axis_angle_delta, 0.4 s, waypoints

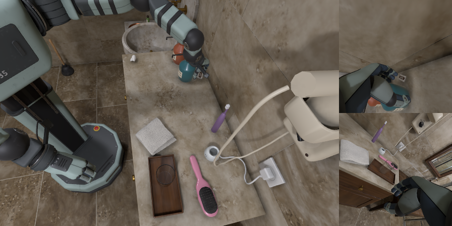R 443 -91 182, 5 2 -100, 94 34 6, 29, tips 12 19 105, 18 60 105, 3 60 105, -11 61 102. L 523 519 142, -6 4 -100, -17 -99 -3, 55, tips 13 -6 104, 18 -73 105, 3 -73 105, -11 -74 102. Camera 698 -86 737, -24 48 -84, 84 54 7

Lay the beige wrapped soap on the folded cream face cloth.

right position: 0.0 0.0 0.0; gripper: 2.9; thumb: 0.0 0.0 0.0; middle: 0.0 0.0 0.0
left position: -2.4 9.2 -0.7; rotation: 0.02 0.19 0.98 22.0; gripper: 5.7; thumb: 0.0 0.1 0.0; index: 0.0 -0.1 0.0; middle: 0.0 0.0 0.0; ring: 0.0 0.0 0.0
